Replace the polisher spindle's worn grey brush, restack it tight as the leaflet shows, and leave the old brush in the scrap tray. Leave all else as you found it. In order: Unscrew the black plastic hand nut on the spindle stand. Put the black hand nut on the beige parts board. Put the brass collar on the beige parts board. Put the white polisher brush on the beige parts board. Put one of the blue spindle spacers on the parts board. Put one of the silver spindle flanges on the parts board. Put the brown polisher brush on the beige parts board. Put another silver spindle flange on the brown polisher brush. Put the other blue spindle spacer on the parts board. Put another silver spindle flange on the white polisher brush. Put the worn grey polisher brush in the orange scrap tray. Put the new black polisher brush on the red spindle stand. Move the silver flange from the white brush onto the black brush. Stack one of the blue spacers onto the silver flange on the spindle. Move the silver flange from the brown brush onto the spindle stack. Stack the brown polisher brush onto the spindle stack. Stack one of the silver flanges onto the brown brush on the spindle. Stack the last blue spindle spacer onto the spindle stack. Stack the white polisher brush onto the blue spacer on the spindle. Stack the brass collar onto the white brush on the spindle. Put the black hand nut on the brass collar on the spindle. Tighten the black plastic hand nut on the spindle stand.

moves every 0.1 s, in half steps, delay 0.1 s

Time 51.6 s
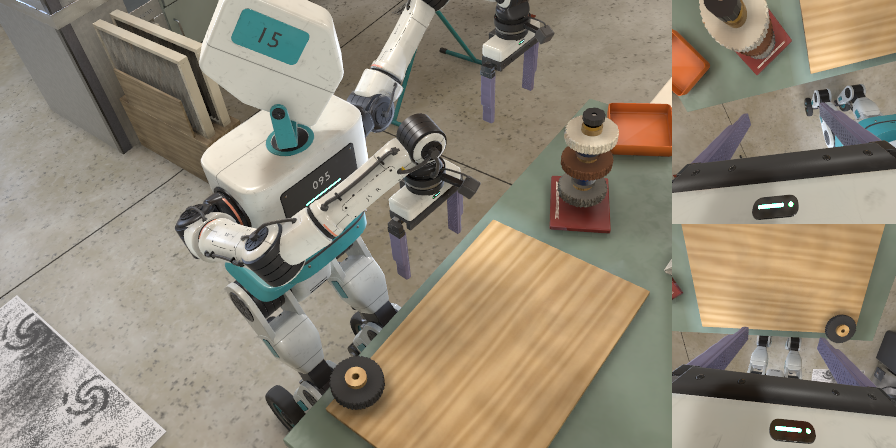C546 R506729444500600500428500431128e442696422 L557728541503600499428501431128e524685602

hold
R500496500 L500496500
R500484500e500484500 L500484500e500484500
R500468500e500466500 L500468500e500466500
R500454500e500456502 L500454500e500456500
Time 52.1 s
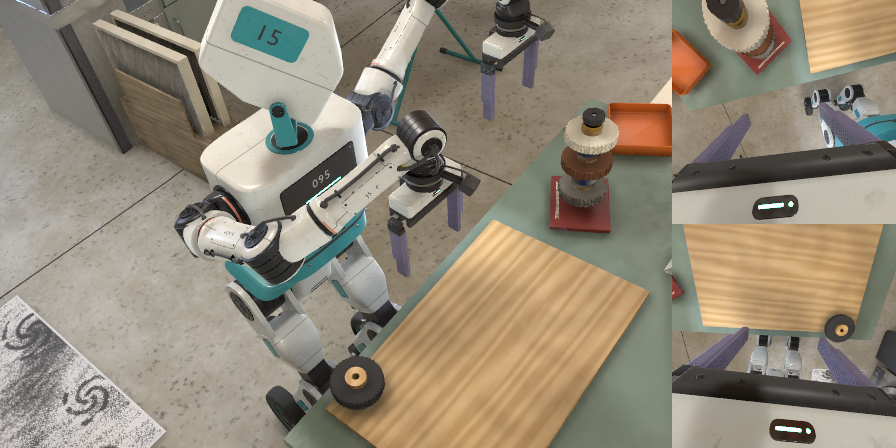C546 R506727444500600500428500431128e442694422 L557725541503600499427501431128e524684602

R500448500e502454504 L500446500e498452496
R500452500e502456502 L500452500e498456498
R500458500e500458500 L500460500e500458500
R500460500e500458500 L500460500e500458500
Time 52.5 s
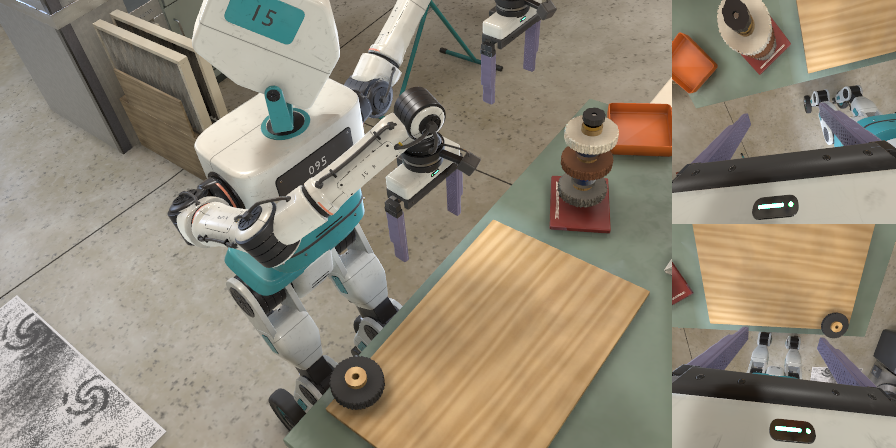C546 R506716444500600500428500431128e442684423 L557714541503600499427501431128e523674602

R500460500e500460500 L500460500e500460500
R500462500e500462500 L500462500e500462500
R500464500e500462498 L500464500e500464500
R500472500e498466494 L500472500e502466504
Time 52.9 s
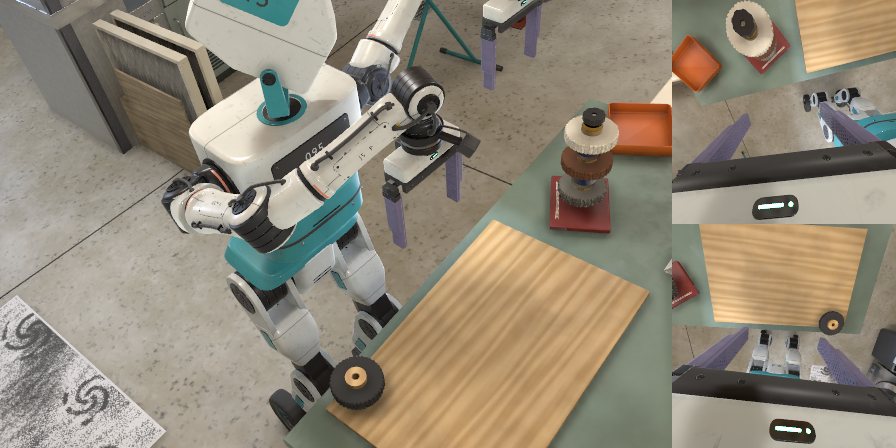C546 R506707444500600500428500431128e442675423 L557705541503600499427501431128e523665602

R500486500e498480494 L500486500e504480504
hold
hold
hold
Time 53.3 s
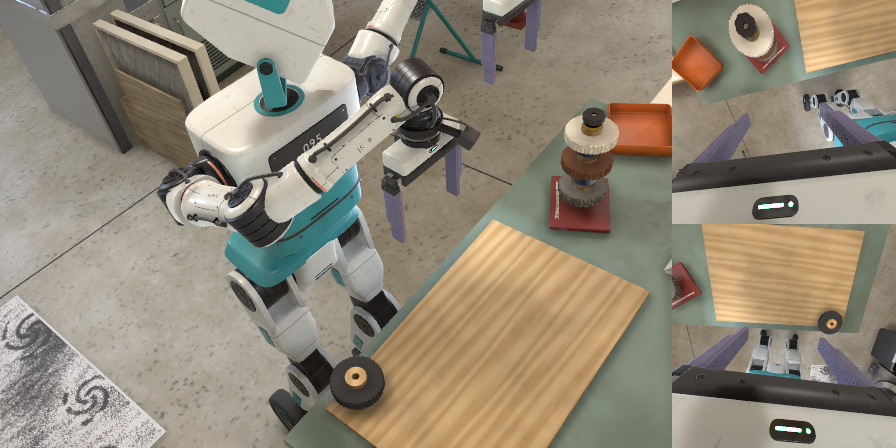C546 R506705444500600500428500431128e442671422 L557703541503600499428501431128e524660602

hold
hold
hold
L502500504498498500500
L505500510
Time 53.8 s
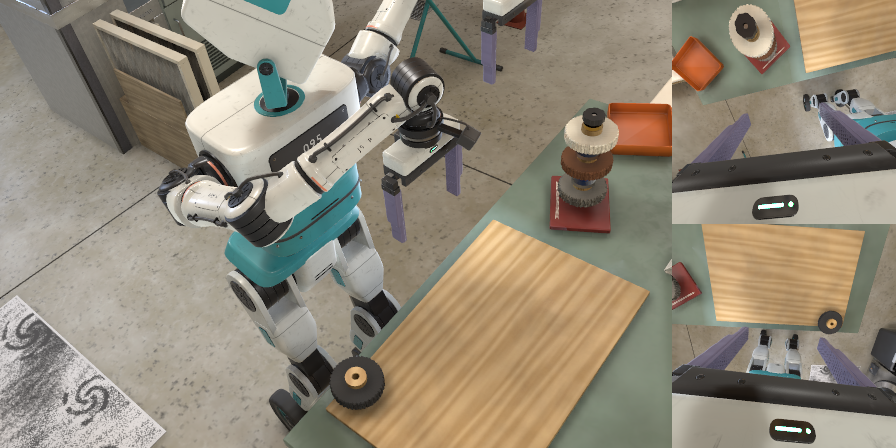C546 R506704444500600500428500431128e442671422 L557703541503600499428501431128e524660602

L509502515496496498500
L511504517494494498500e493514518
L513506521494492498500e491516521
L514508525494490498500e494522524
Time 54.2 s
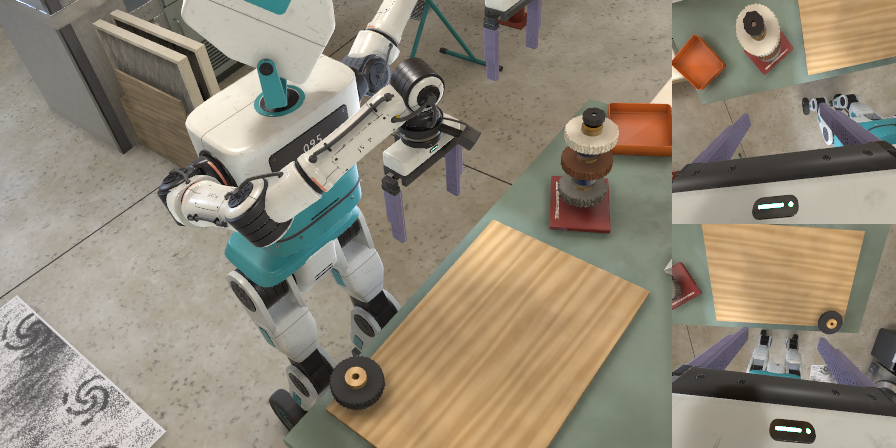C546 R506704444500600500428500431128e442671422 L559703544504600495430499428128e523663606

L514510527492490499500e496530526
L516514527490492499500e496536526
L518518525490492497500e496540526
L518520523490490497500
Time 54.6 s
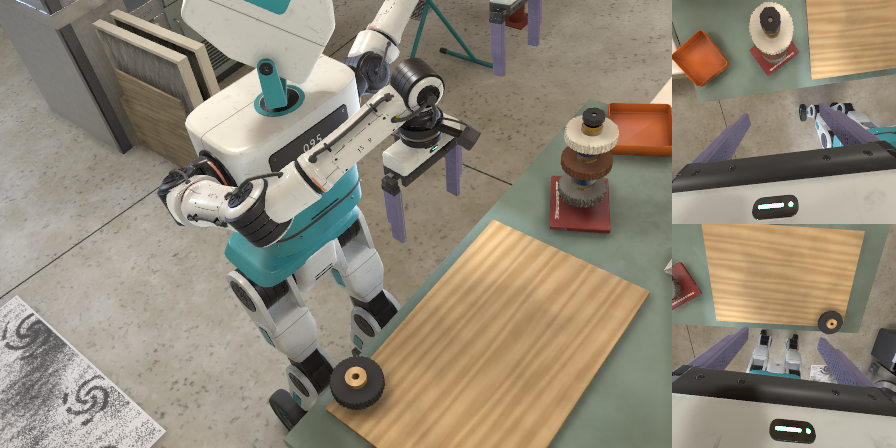C546 R506704444500600500428500431128e442671422 L563706550506599488435494424128e522670611

L519522519490492499500
L519524513490494499500e507548516
L520528507490494499500e511552513
L520528501490496499500e515552509
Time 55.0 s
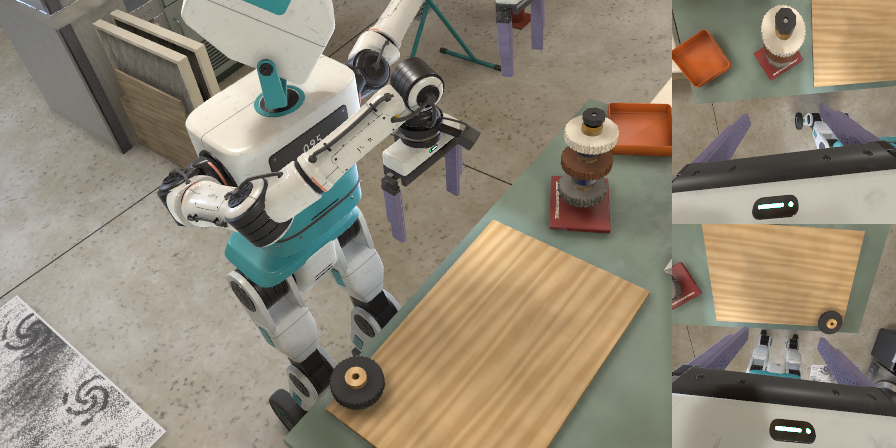C546 R506704444500600500428500431128e442671422 L567711553507598480440488421128e523680616

L520526493490498497500e518552503
L519526485492500495500e522550497
L520522477492502495500e527546490
L520516471494504496500e529538484
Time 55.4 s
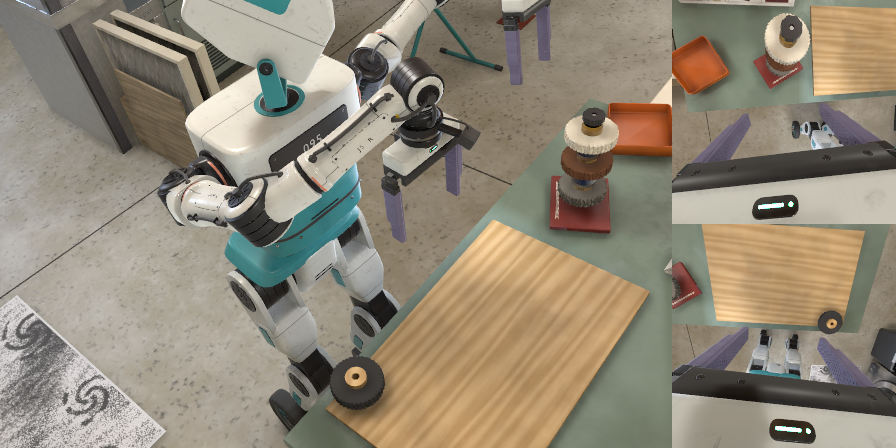C546 R506704444500600500428500431128e442671422 L572717551510596473440483421128e527692617

L518514467494504494500e531536480
L517508461497506492500e532530478
L517502459497508492500e532520474
L517496459499506490500e530514474
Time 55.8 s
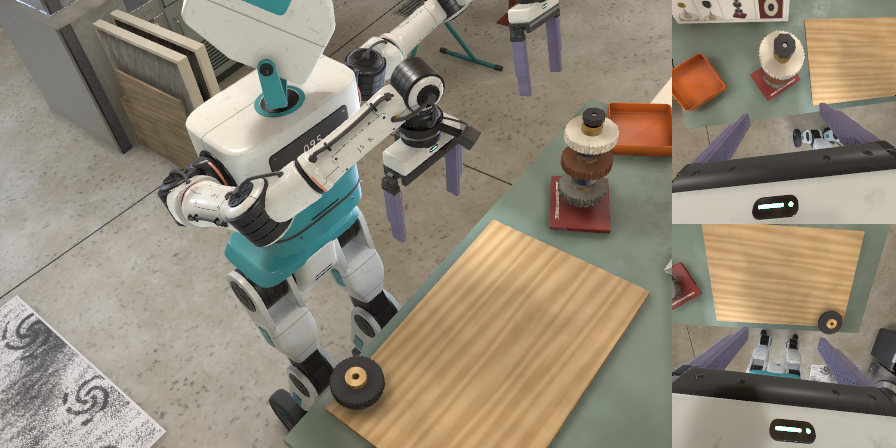C546 R506704444500600500428500431128e442671422 L576719543513594469436484425128e533700613

L515492461499506488500
L513488461499506488500
L512484465501506488500e524498474
L510482467501506488500e522496473
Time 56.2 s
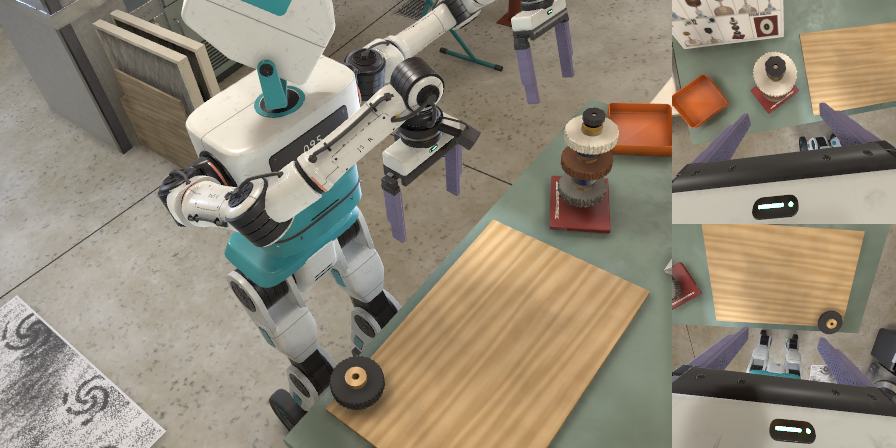C546 R506704444500600500428500431128e442671422 L579717534519592467432489428128e539702607

Re500498500 L508482470501504488500e515490481
L508482474503502488500e513486481
Re500498500 L510476477503502488500e511484483
L505480480501504490500
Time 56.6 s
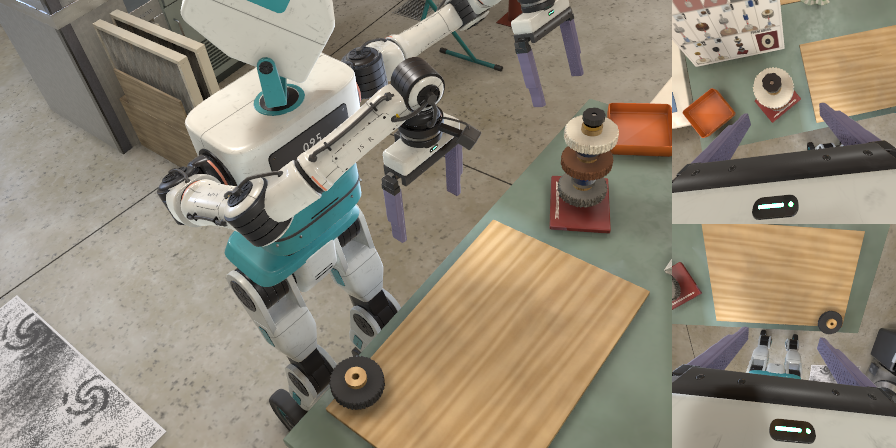C546 R506704444500600500428500431128e442670422 L581713528527591468429496430128e543701602

L505486486501502492500
L503490490500502494500
L502492494500500496500
L500496496500500498500
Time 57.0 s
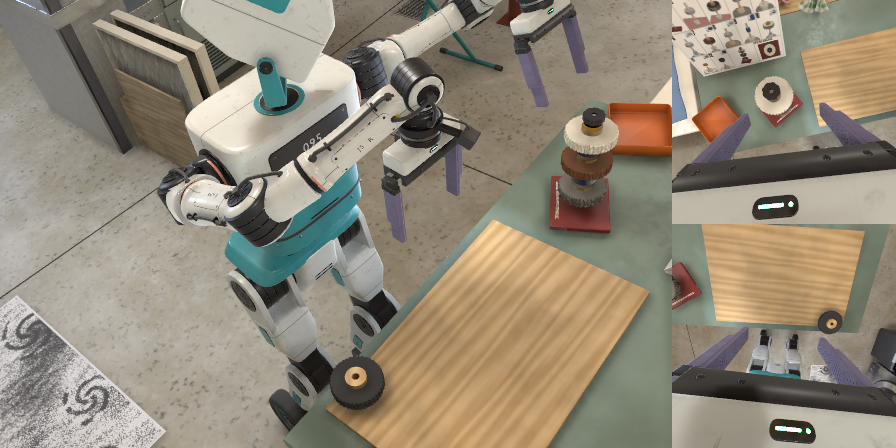C546 R506704444500600500428500431128e442670422 L582710525531590468428500431128e545699599

L500498498
L500500500
hold
hold
L502502500502504500500
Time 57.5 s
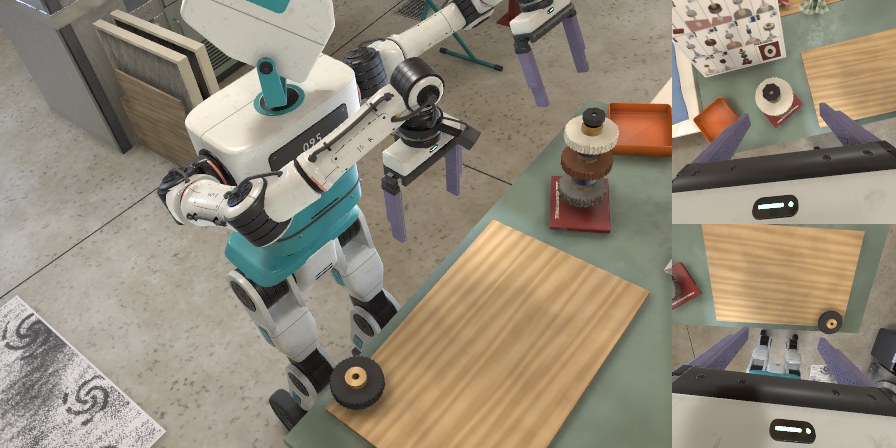C546 R506704444500600500428500431128e442670422 L582710525531590468428501431128e546698599

L504502498504510502496
L506504496506520506500
L508506495509526509492
L511506493511530509500
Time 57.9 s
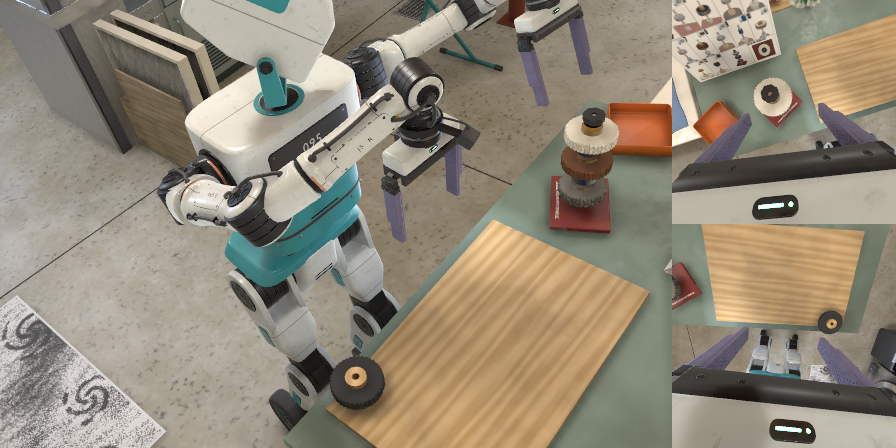C546 R506704444500600500428500431128e442670422 L583711525525592468421501439120e546698597

L511506493514532507496
L510508495514532505500
L512508495514532505496e510478475
L512506495514532505500e505466480
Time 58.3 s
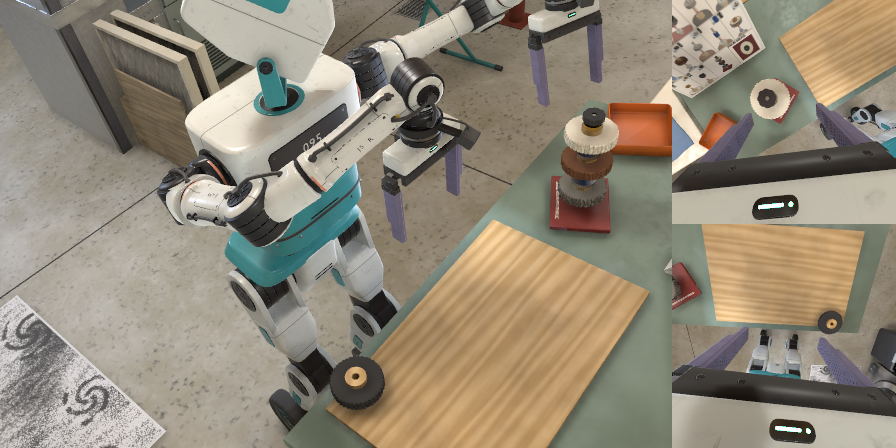C546 R506704444500600500428500431128e442670422 L585712523512596473408501461112e550696590

L510504495514532503497e503464480
L510506497514532503500e501464478
L512504499514532501496e502464476
L514502499514532501500e502466474
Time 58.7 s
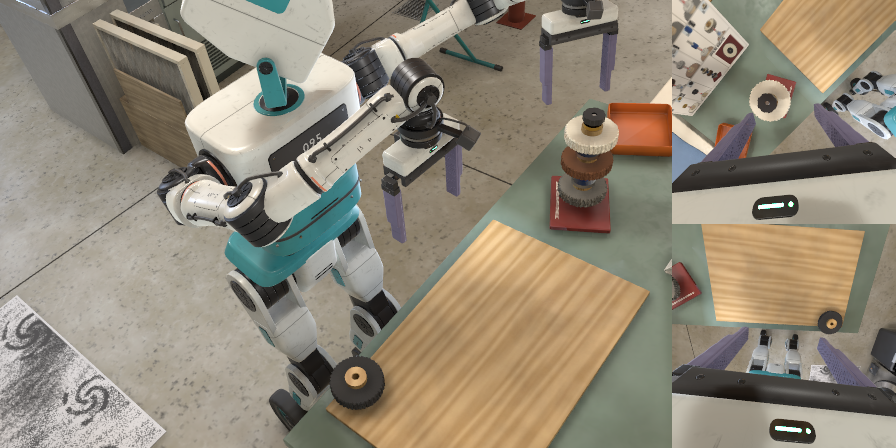C546 R506705444500600500428500431128e442670422 L588714523503598482401501485105e551689585

L514504497514532499497e502466472
L516504495514532499500e502470470
L516502495514532499497e502474470
L512504497510534497500e502482476
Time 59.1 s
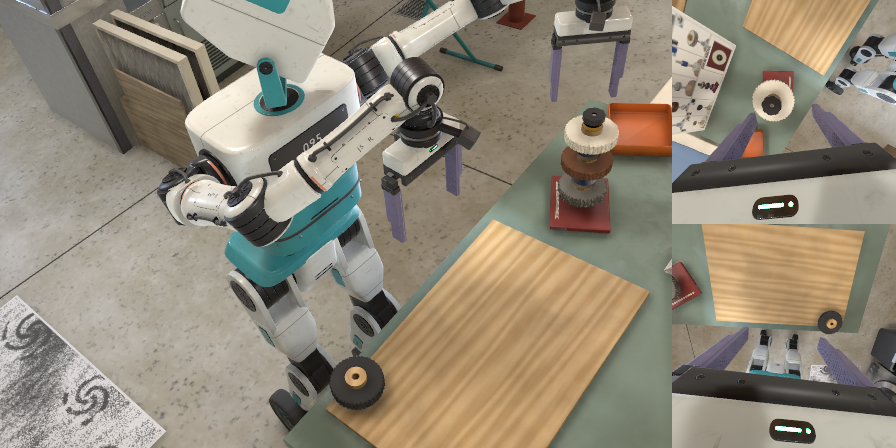C546 R506704444500600500428500431128e442670422 L591714522500600492401500510099e552681579

L510504497506534496500e501490486
L506502496504534498500e499490492
L504502498502536498496e496488498
L504502498500536500500e498494500
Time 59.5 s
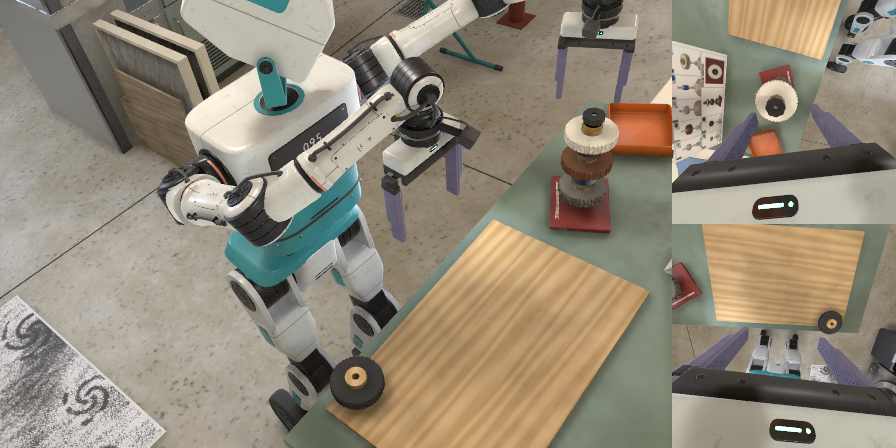C546 R506704444500600500428500431128e442670422 L593715521500600497407501536095e552678575

L502502496500536500500e500500498
L502504496500536500500e500502498
L504504498500534500497
L504504498500534500500
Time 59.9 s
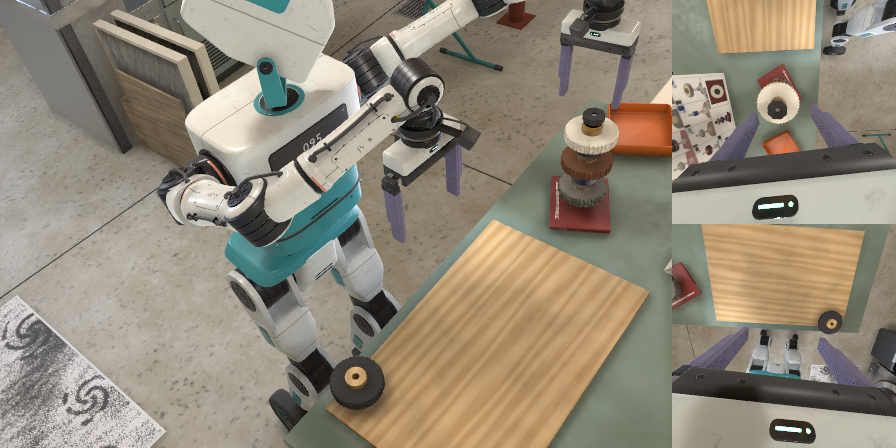C546 R506704444500600500428500431128e442670422 L594715521499600498420501561092e551677574

L502504498500536500500
L502502498500536500500
L504502498500536500496
L504504498500536500500
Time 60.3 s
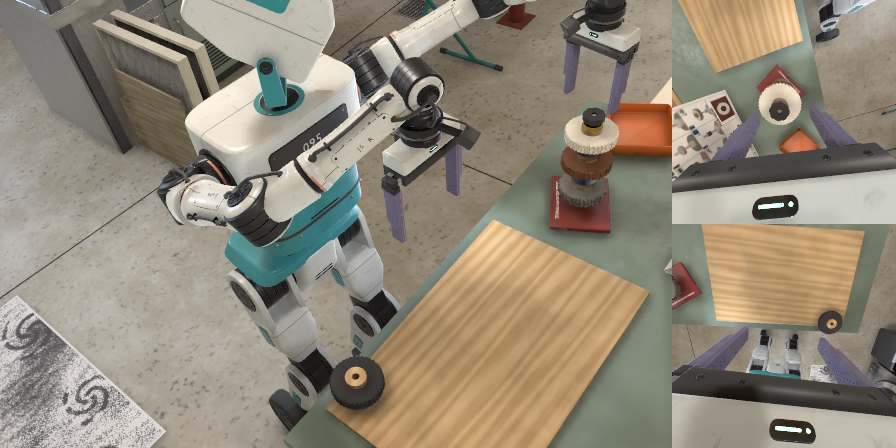C546 R506704444500600500428500431128e442670422 L594716520498600498440501580088e552678574

L504504498498534500500
L504504498498534500500
L504504498500536500496
L504504496500536498500e498496498
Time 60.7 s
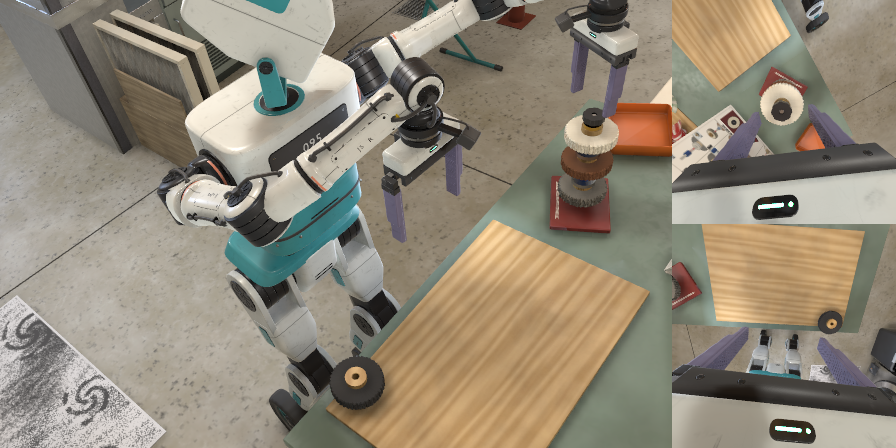C546 R506704444500600500428500431128e442670422 L595717520498600498464501593084e552679573

L504502496500536498500e498494498
L502502498500536500500e500498498
L502504500500534500497
L504504498500534500507
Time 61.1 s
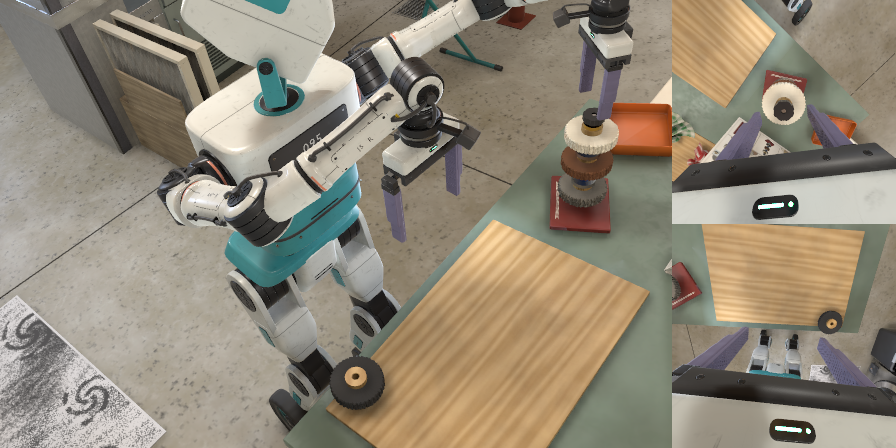C546 R506704444500600500428500431128e442670422 L596718519498600499491501600081e552678573

L502504498500536500500
L502504498500536500500
L502504498500536500496
L502504498500536500500
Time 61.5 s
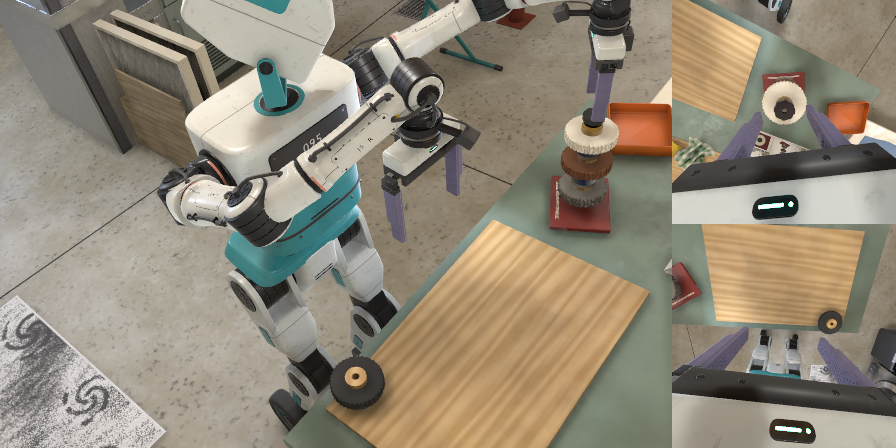C546 R506704444500600500428500431128e442670422 L597718519497600499519501598081e553679572

L502504498500534500495
L504504498500534500505
L504502498500532500500
L504502498500522500500
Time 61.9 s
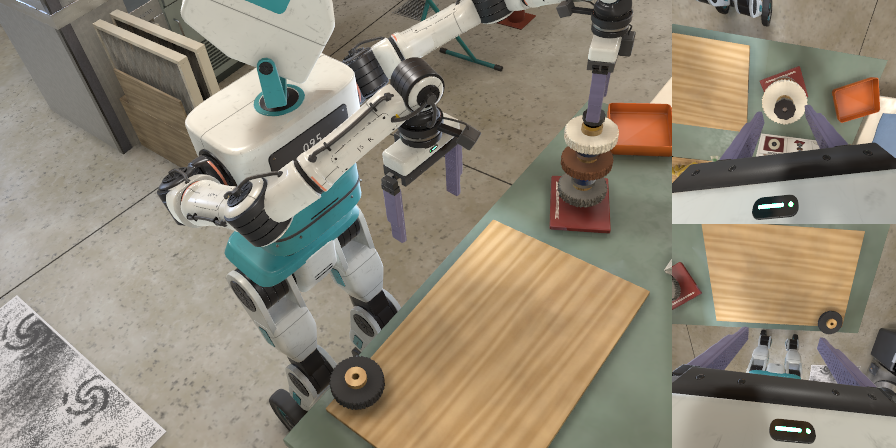C546 R506704444500600500428500431128e442670422 L597719518497600500544501590076e553680572

L502500498500514500500
hold
L500500500500502500500
L500500500500500500503
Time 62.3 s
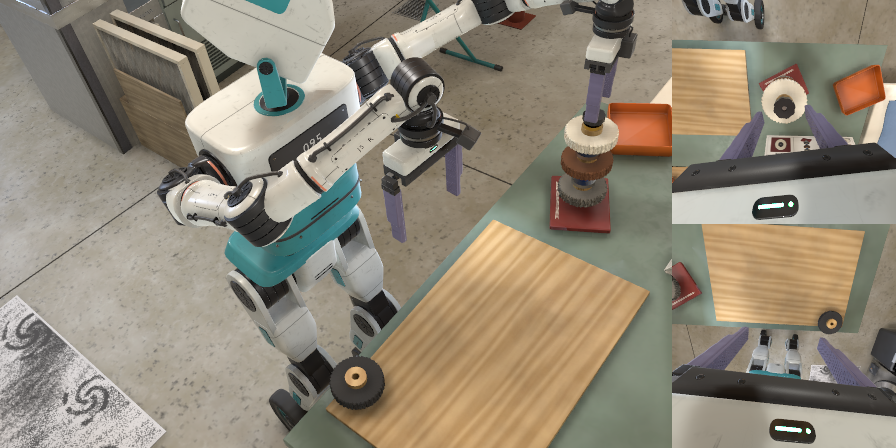C546 R506704444500600500428500431128e442670422 L598719518497600500552501585076e553680571

hold
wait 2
L500500500500500500496
hold
hold
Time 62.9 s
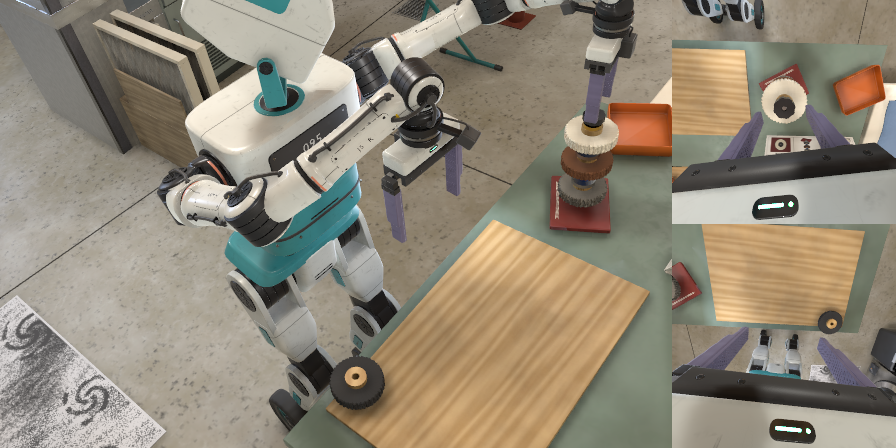C546 R506704444500600500428500431128e442670422 L598719518497600500552501585079e553680571

L498506502500500500504e498496506
L498512502500500500490
L498518504500500500495
L498526504
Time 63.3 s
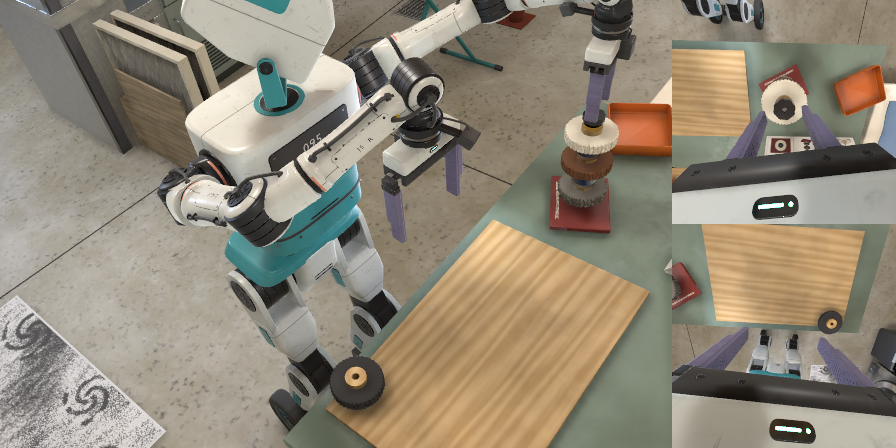C546 R506704444500600500428500431128e442670422 L597721518497600500552501585065e553680572

L498530504
L496530504500500500497
L498522502
L500512500
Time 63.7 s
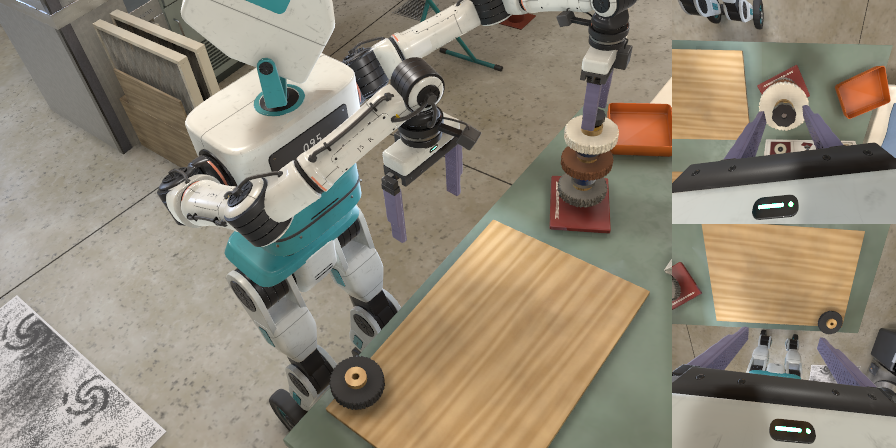C546 R506704444500600500428500431128e442670422 L597727519497600501552501585068e553683575

L500506500
hold
hold
hold
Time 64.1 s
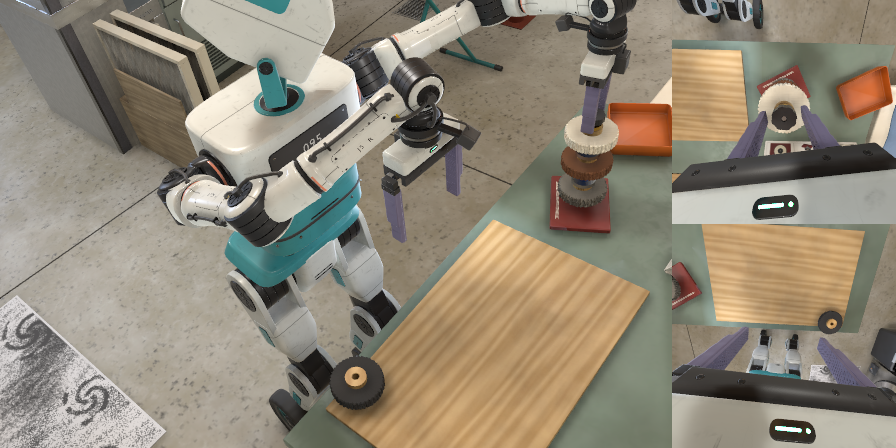C546 R506704444500600500428500431128e442670422 L597728519497600500552501585062e553684576

hold
hold
L500500500500500500460
L500500500500500500460
L500500500500500500460
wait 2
L500500500500500500460
L500500500500500500490
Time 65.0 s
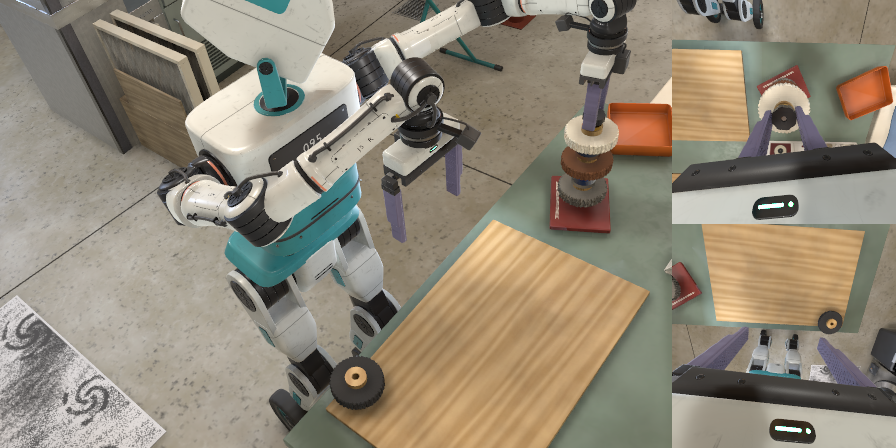C546 R506704444500600500428500431128e442670422 L597728519497600500552501585042e553684576

L500500500500500500490
L500500500500500500490
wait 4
L502500500500498500500
L502500500500494500500
L502500500500486500500
L502500500500482500500
L504500500500480500500
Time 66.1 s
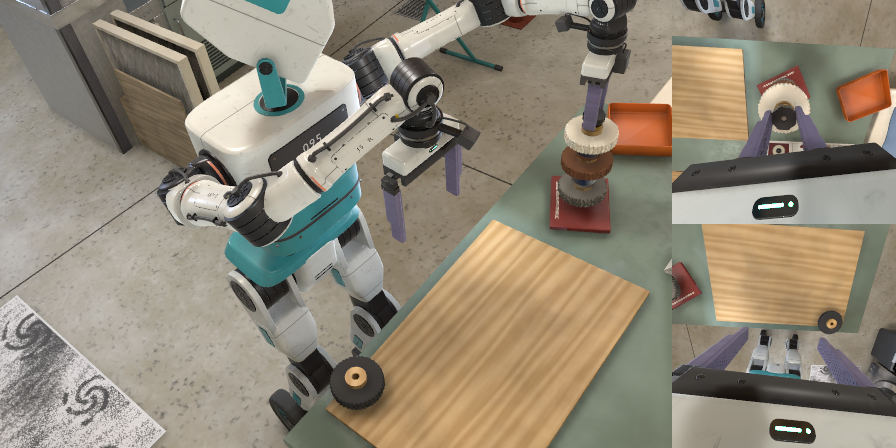C546 R505704444500600500428500431128e442670422 L597728519497600500548501588042e553684575

L504500500500478500500
L504500500500478500500
L504500500500478500500
L504500500500478500500
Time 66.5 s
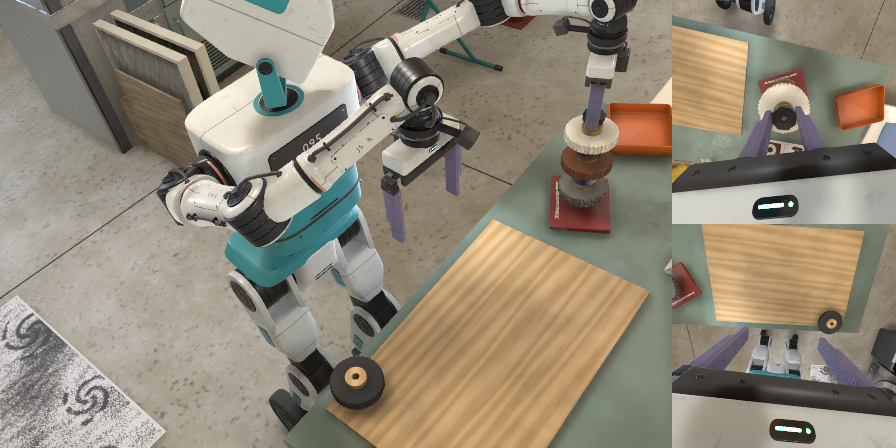C546 R505704444500600500428500431128e442670422 L597728519497600500535501594042e553684575

L504500500500478500500
L504500500500478500500e498494502
L504500500500480498500e498492502
L504500500500484498500
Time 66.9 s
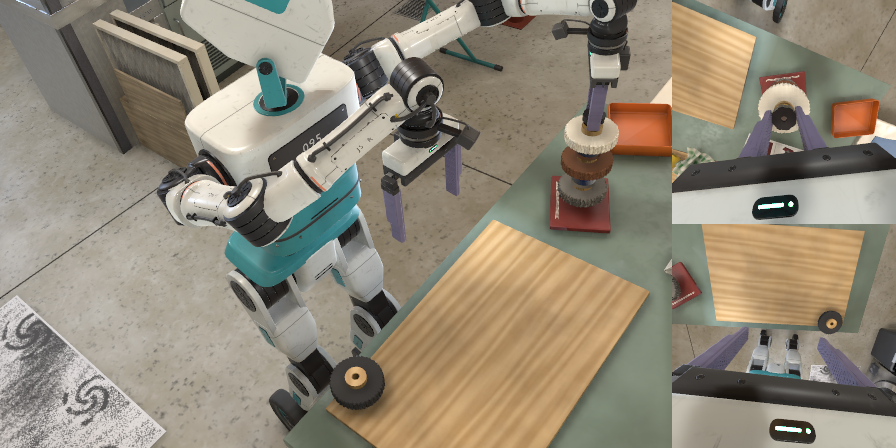C546 R505704444500600500428500431128e442670422 L597728519497600500519501598042e553684575

L504500500500490500500
hold
hold
L504500500500494498500
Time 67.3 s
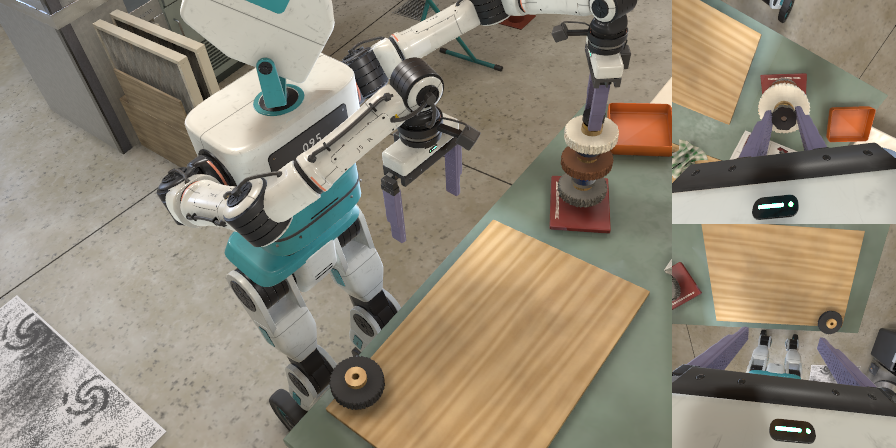C546 R505704444500600500428500431128e442670422 L597728519497600499512501599042e553683575

L504500500500488498500
L504500500500480498500
L504500500500472498500
L504500500500466500500
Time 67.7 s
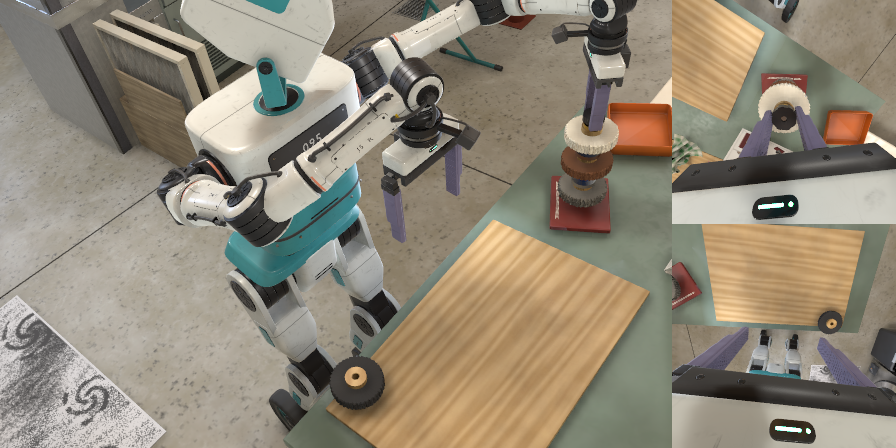C546 R505704444500600500428500431128e442670422 L597728519497600499504501600042e553683575

L504500500500464500500
L504500500500464498500
L504500500500464498500
L504500500500464498500
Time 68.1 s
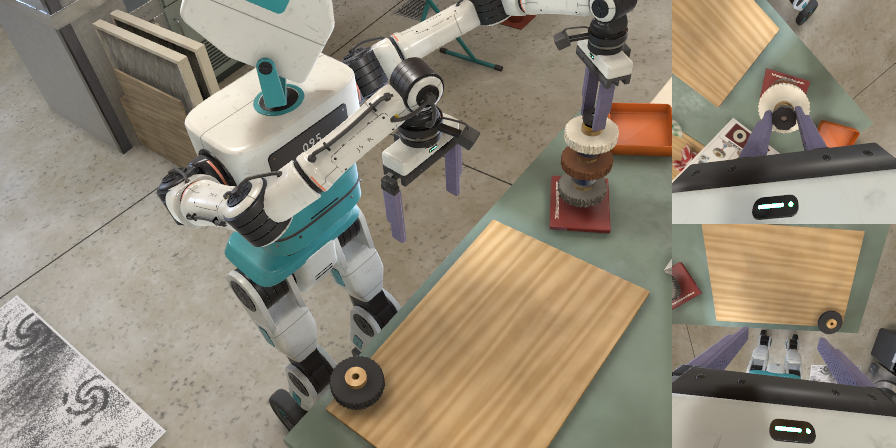C546 R505704444500600500428500431128e442670422 L597728519497600498478501598042e553684575

L504500500500464498500
L504500502500464500500e498492502
L502500502500464500500
L502500502500464498500
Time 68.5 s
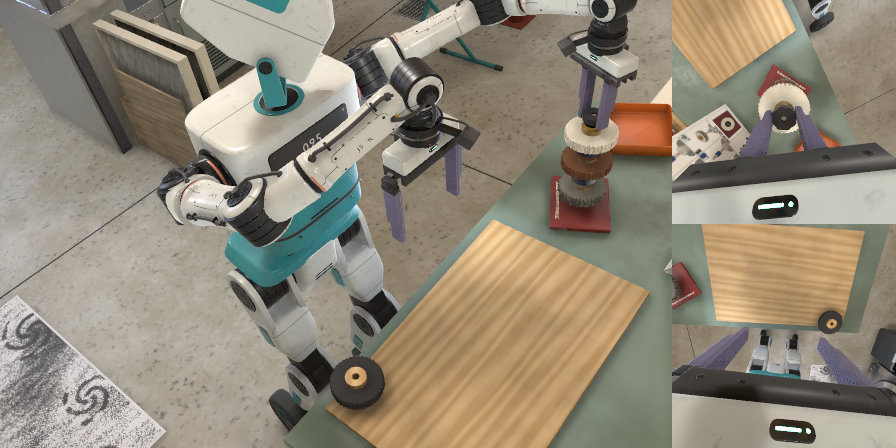C546 R505704444500600500428500431128e442670422 L597728519498600498453501588042e553683575

L502500502500464498500
L502500502500464500500
L504500502500464500500
L504500502500466500500
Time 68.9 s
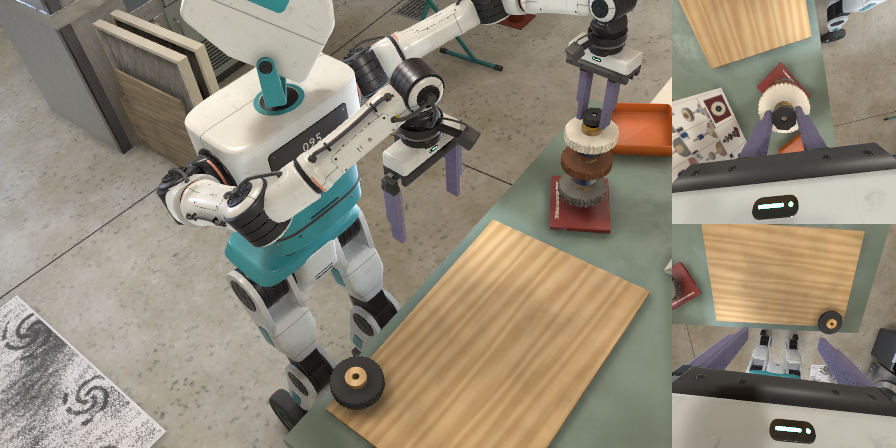C546 R505704444500600500428500431128e442670422 L597728519499600497431501573042e553683576

L504500502500466500500
L502500502500464500500
L502500502500464500500
L502500504500464500500e496492500
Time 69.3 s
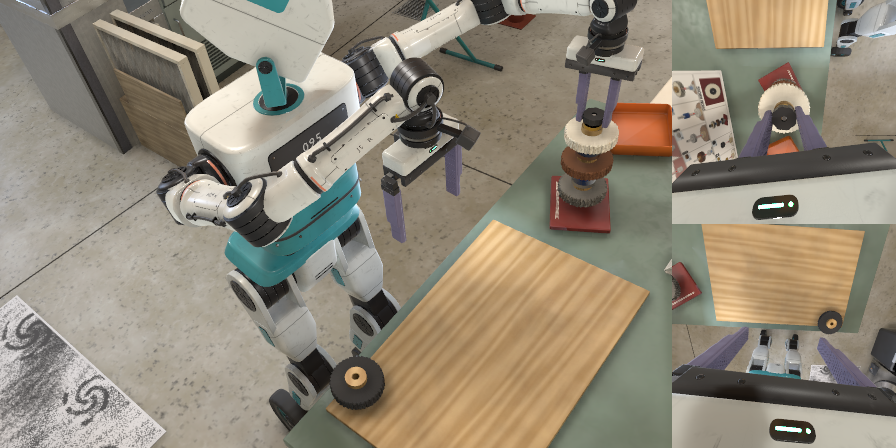C546 R505704444500600500428500431128e442670422 L597728519499600497415501552042e553683576

L502500504500464500500e496492502
L502500504500464500500
L502500504500464500500
L502500504502466500500
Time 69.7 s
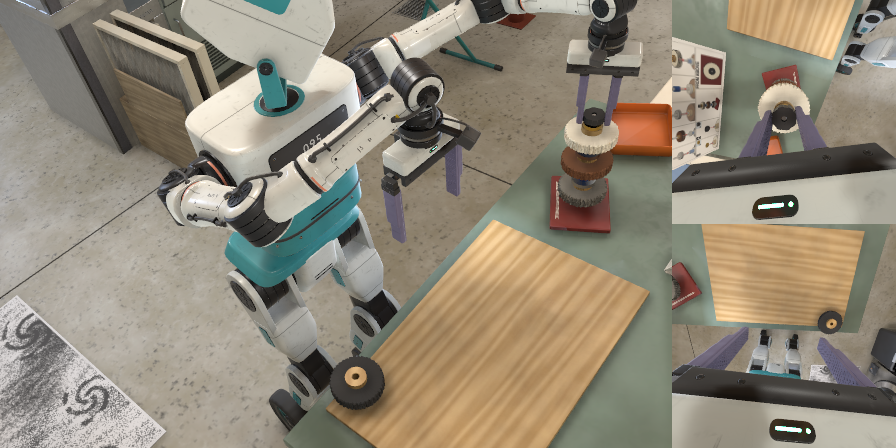C546 R506704444500600500428500431128e442670422 L597728519500600497404501528042e553682576

L502500504502468500500
L502500504500476500500
L502500504500486500500
L502500504502492500500
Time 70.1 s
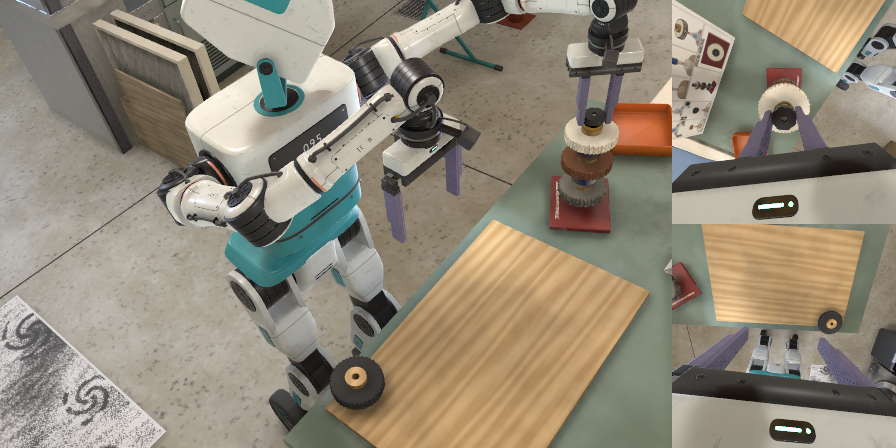C546 R506704444500600500428500431128e442670422 L597728519501600497400501506042e553682576

hold
hold
L502500504500486500500
L502500502500470500500
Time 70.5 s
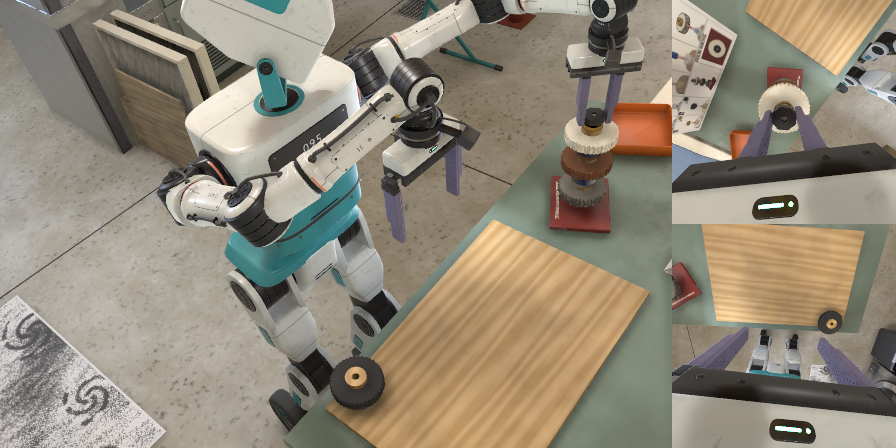C546 R505704444500600500428500431128e442670422 L597728519501600497400501503042e553682575

L502500502502446500500
L502500502502424500500e498492500
L502500504500410500500e498492502
L500500504500404500500e498494502
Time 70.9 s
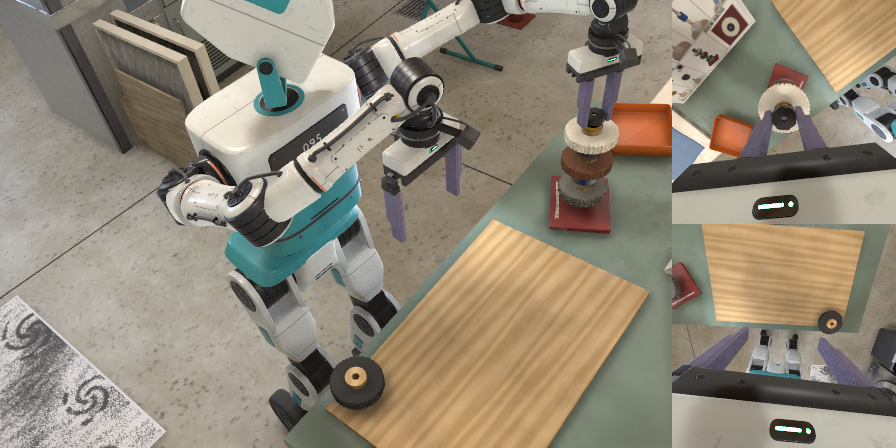C546 R506704444500600500428500431128e442670422 L597728519502600498406501465042e553682575

L500498504502402500500e498496500
L500498502500402500500e500496500
L498498502500402500500e498496500
L498498502500402500500e498496500
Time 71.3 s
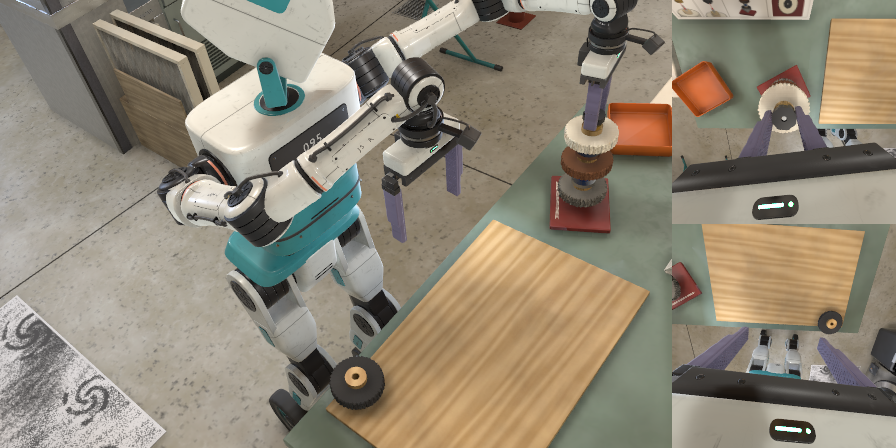C546 R506704444500600500428500431128e442670422 L597728519503600500454501411042e552681576

L498498502500404500500e498496500
L498498502500404500500e500494500
L498498500500402502500e500496500
L498498500500402500500e500496500
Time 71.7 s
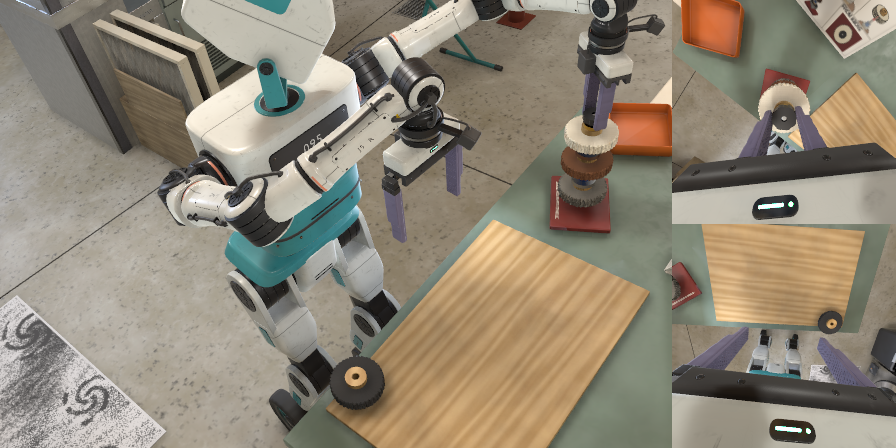C546 R506704444500600500428500431128e442670422 L597728519503600502526501403042e552680576

L498498500500404500500e498496500
L498498500500404500500e498494500
L498498500500402500500e498494498
L500496498500404500500e498494498
